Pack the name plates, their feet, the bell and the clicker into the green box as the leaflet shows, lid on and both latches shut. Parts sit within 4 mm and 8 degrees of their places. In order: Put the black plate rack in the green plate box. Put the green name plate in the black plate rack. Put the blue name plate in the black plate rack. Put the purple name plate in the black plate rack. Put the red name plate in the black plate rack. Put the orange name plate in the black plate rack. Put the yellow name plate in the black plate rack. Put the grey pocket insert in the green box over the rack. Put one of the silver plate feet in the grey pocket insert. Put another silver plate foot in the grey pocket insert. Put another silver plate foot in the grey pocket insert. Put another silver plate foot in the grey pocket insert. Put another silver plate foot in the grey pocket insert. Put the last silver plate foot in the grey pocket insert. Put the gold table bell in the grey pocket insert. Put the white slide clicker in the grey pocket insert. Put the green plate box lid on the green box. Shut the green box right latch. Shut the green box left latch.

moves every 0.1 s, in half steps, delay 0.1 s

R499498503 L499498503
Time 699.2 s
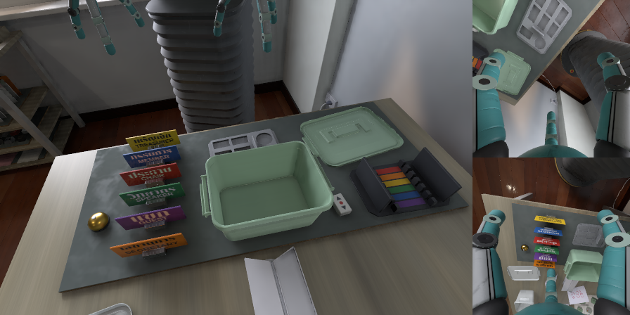C550 R422552399500600500598500482142t500418647i571541647m429541647e361507429 L505555396500600500402500518142t500582647i571459647m429459647e572513411

B502502505
B508506517
B515512533
B522519548
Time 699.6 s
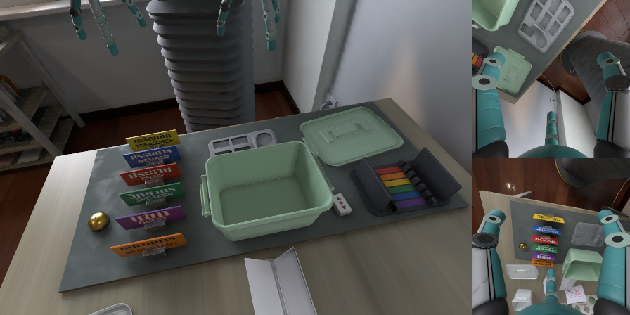C550 R426551396500600500599500485142t500418647i571541647m429541647e363507426 L509554397500600500401500515142t500582647i571459647m429459647e574513412

B528524561
B532528570
B533530574
B533529573
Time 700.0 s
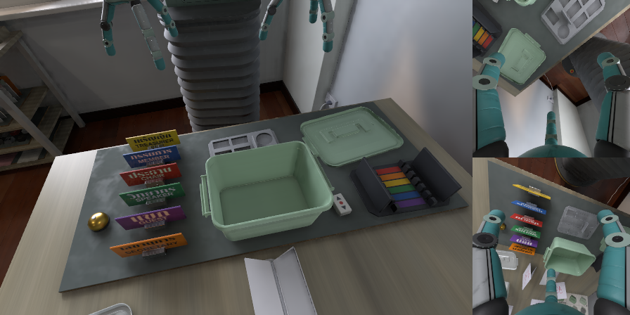C550 R454552376500600501600500502142t500418647i571541647m429541647e384507398 L536555391500600501400500497142t500582647i571459647m429459647e595513418

B530527568
B526523559
B521518546
B514511530
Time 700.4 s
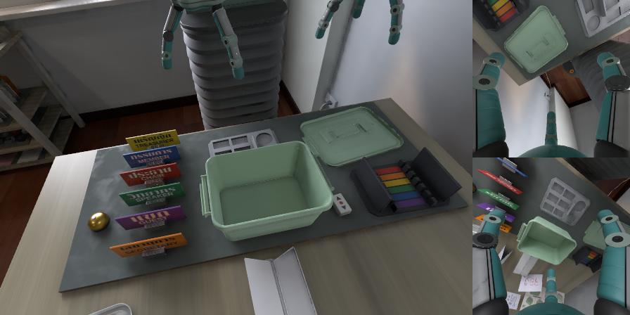C550 R487552363500600500598500521142t500418647i571541647m429541647e415507371 L565555393499600500402499479142t500582647i571459647m429459647e618513431

B506505514
hold
hold
L497496503
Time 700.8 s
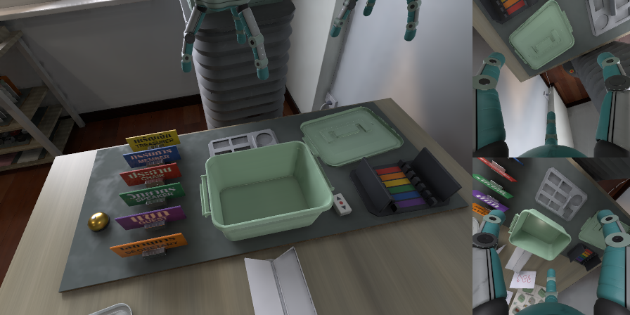C550 R493552362500600500597500524142t500418647i571541647m429541647e424507364 L569555395500600500403500475142t500582647i571459647m429459647e624512435

hold
hold
R495500497500496500500t500508500i493496500m507496500 L505502496t500492500i493504500m507504500
R485500498500492500500t500512500i490494500m510494500 L505504494t500488500i489506500m511506500
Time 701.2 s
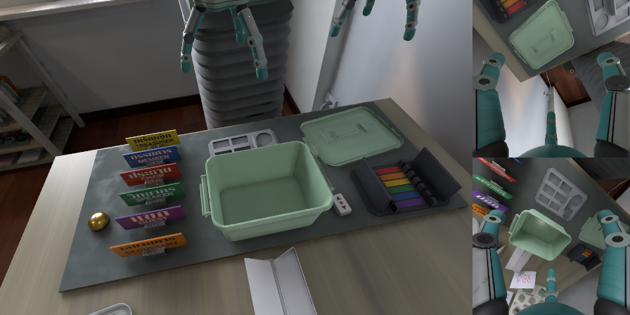C550 R493552361500600500597500524142t500418647i571541647m429541647e424507364 L570555394500600500403500475142t500582647i571459647m429459647e624513435

R471504494500486500500t500511500i490494500m510494500 L507510489t500489500i490506500m510506500
R462508491500480500500t500509499i491495499m509495499 L513516481500502500500t500491500i491505500m509505500
R452514486500470500500t500506500i491495500m509495500 L523524472t500494500i490506500m510506500
R442518482500464500500t500505500i490495500m510495500 L532532463t500495500i490506500m510506500
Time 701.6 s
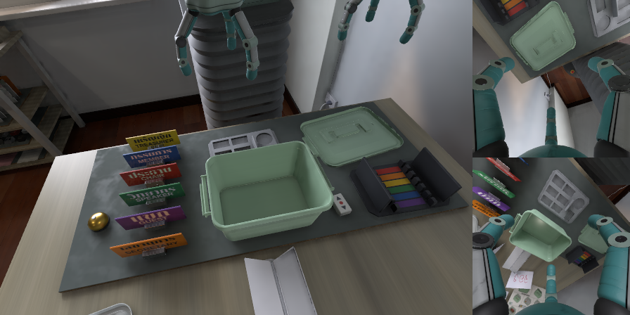C550 R489553360500600500595500532118t500432647i558533647m442533647e422507365 L571557392500600500403500476119t500568647i558466647m442466647e624513435

R437524480500458500500t500505500i490494500m510494500 L538540455500502500500t500495500i491505500m509505500
R433524479500454500500t500507500i490494500m510494500 L543548449499504498500t500493500i490506500m510506500
R430526478500452500500t500508500i490494500m510494500 L547552443t500492500i490506500m510506500
R430526476500452500500t500508500i490494500m510494500 L549556441t500492500i490506500m510506500
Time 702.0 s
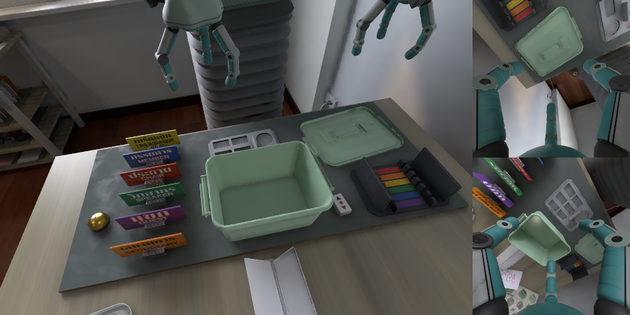C550 R480557357500600501585500553095t500440647i546527647m454527647e413508367 L578564385500600501403500477096t500561647i547473647m453473647e625516436

R431526473500452500500t500508500i490494500m510494500 L550556438498504501500t500492500i490506500m510506500
R433528473500452500500t500508500i490494500m510494500 L552558438t500492500i490506500m510506500
R435532472500452500500t500509500i489494500m511494500 L554556437498504501500t500491500i489506500m511506500
R435538474500452500500t500511500i490494500m510494500 L554556437t500490500i490506500m510506500
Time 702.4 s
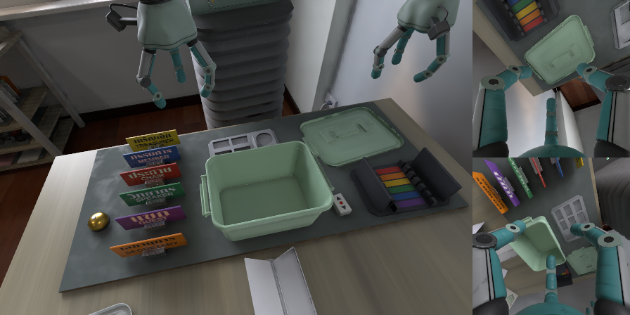C550 R469561352500600501568500573071t500450647i535520647m465520647e403510370 L586573375499600501402499479071t500551647i535480647m465480647e624521434

R435544474498452501500t500512500i495497500m505497500 L554556437497504499500t500488500i495503500m505503500
R435548474498452501500t500512500i496498500m504498500 L554556437t500488500i496502500m504502500
R437554471498452501500t500512500 L556554437499504498500t500487500
R441562470500452500500t500507498i488493496m512493496 L556554437t500493498i488507496m512507496
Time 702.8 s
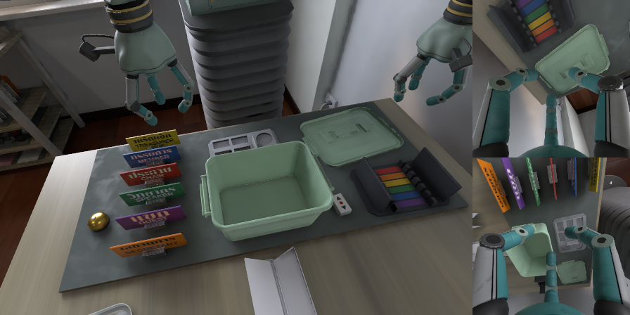C550 R459568347500600500547500588050t500464647i527516647m473516647e395513373 L595582365499600500402499481051t500537647i528484647m472484647e623525431

R442570470500452500500t500503500i499499500m501499500 L558554436499504498500t500497500i499501500m501501500
R446578468500452500500t500502500 L556556439t500498500
R448582468500452500500 L555556441497504499500
R453584469500452500500 L552554444
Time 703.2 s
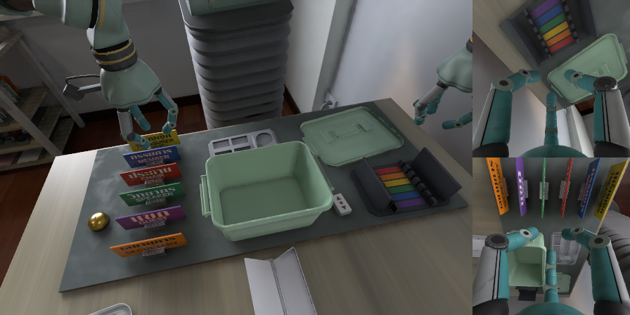C550 R451580342500600501522500598042t500469646i524514646m476514646e390518376 L604591354500600501402500483042t500531647i524486647m476486647e619529424

R455580470500452500500i501501500m499501500 L547548450i501499500m499499500
R456576472498454501500 L543542455498502501500
R460564473497460499500 L535534464
R466554477497468499500 L528526470
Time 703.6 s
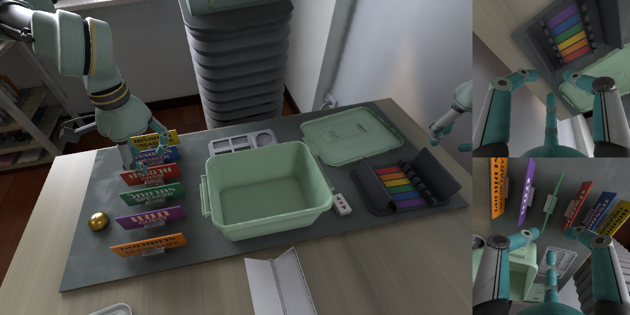C550 R443593336499600501496499600043t500470646i526515647m474515647e387524377 L612599346499600501401499484044t500530647i526485647m474485647e613533418

R474540483500476500500 L520520477499502498500
R482528491500484500500 L514514485
R491514497500490500500
L504502499
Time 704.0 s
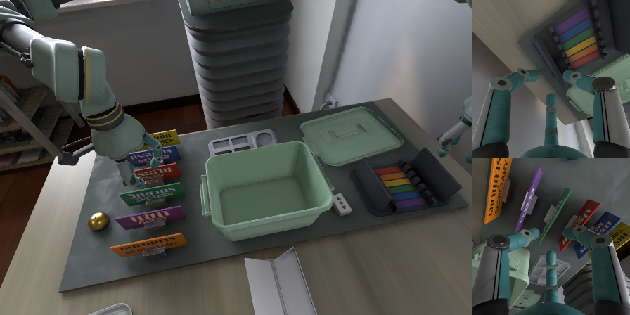C550 R439600333500600501483499598043t500470646i526515647m474515647e386527377 L615603342500600501401500485044t500530647i526485647m474485647e608535413

L501498502
R499498503
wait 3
R501496502
R501494504 L498494507
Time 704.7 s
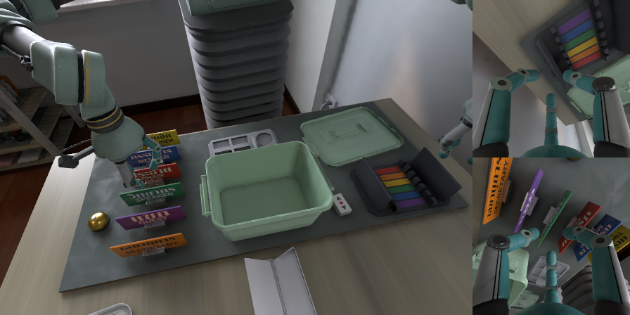C550 R439601333500600500481500598043t500470646i526515647m474515647e386528377 L616603342500600500401500485044t500530647i526485647m474485647e607536412

hold
hold
hold
hold
